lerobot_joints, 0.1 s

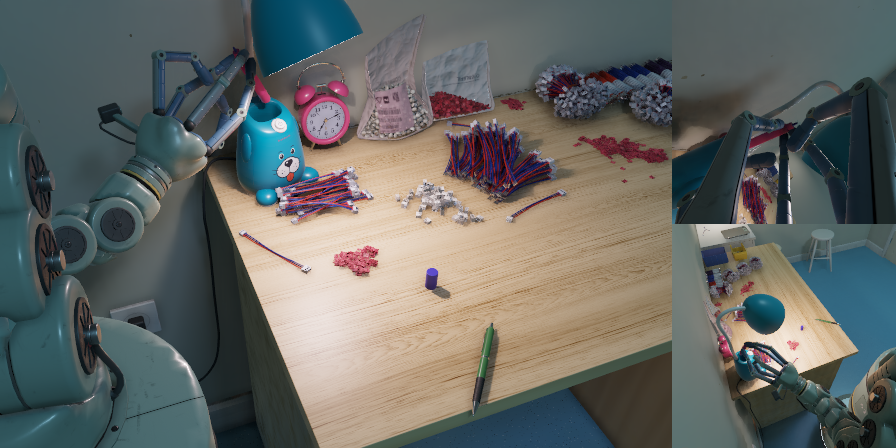R joints 8 25 -29 34 -77 30 -63, 482 -303 218, 58 -74 34, -81 -56 17, 11, tips 0 -10 194, 15 -5 133, 7 10 196, -7 10 199, -15 -5 133. Torso joints 26. Camera -365 -125 634, 72 -27 -63, -36 -93 0
{"j1.pos": 8.3, "j2.pos": 25.1, "j3.pos": -29.1, "j4.pos": 34.5, "j5.pos": -77.2, "j6.pos": 29.9, "j7.pos": -63.2, "grip.pos": 6, "thumb_x.pos": 0.0, "thumb_y.pos": -9.8, "thumb_z.pos": 193.5, "index_x.pos": 15.1, "index_y.pos": -4.9, "index_z.pos": 133.4, "middle_x.pos": 7.3, "middle_y.pos": 10.1, "middle_z.pos": 196.0, "ring_x.pos": -7.5, "ring_y.pos": 10.3, "ring_z.pos": 198.6, "little_x.pos": -15.1, "little_y.pos": -4.9, "little_z.pos": 133.4, "t1.pos": 26.2}

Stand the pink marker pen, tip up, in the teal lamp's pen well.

{"j1.pos": 9.1, "j2.pos": 25.5, "j3.pos": -29.2, "j4.pos": 34.4, "j5.pos": -77.2, "j6.pos": 29.8, "j7.pos": -61.9, "grip.pos": 0, "thumb_x.pos": 0.0, "thumb_y.pos": 6.7, "thumb_z.pos": 186.5, "index_x.pos": 15.4, "index_y.pos": -5.4, "index_z.pos": 132.9, "middle_x.pos": -1.3, "middle_y.pos": -3.8, "middle_z.pos": 189.9, "ring_x.pos": -2.1, "ring_y.pos": 1.8, "ring_z.pos": 195.6, "little_x.pos": -15.4, "little_y.pos": -5.4, "little_z.pos": 132.9, "t1.pos": 26.1}
